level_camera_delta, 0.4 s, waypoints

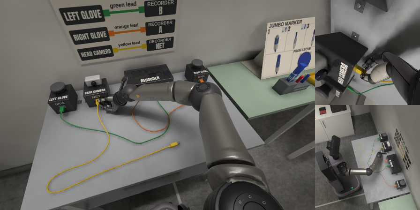R -270 522 459, -98 8 17, 8 100 4, 14, tips 8 26 104, 19 50 105, 4 54 107, -8 36 46. Base. Head -26 50. Camera 570, 0 76 65, 100 0 0

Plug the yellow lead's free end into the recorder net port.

R560460470485512480515t504493500i500510501m501506499r500498507 B500500500
